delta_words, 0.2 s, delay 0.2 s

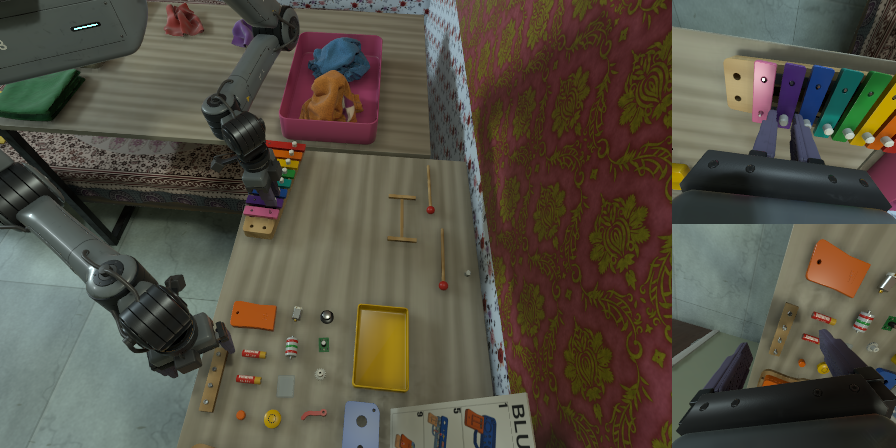R -248 713 181, 0 100 0, 91 0 41, 94. L -161 752 575, 13 99 -2, 15 0 99, 22. Base. Camera 1618, 0 84 55, 100 0 0

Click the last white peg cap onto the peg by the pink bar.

R right 1 L right 37 up 22 near 14 tipright 1 B500500500
